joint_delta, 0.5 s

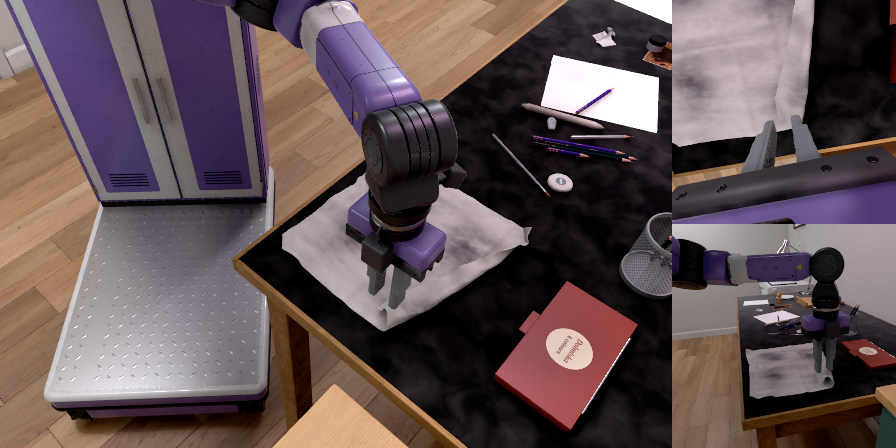R joints 66 -67 -89 96 -67 -91 61, 514 476 808, 0 0 -100, 68 73 0, 22. Torso joints 408. Camera 920 382 1436, -64 4 -77, 5 100 1

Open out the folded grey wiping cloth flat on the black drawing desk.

R505523518470523526494500
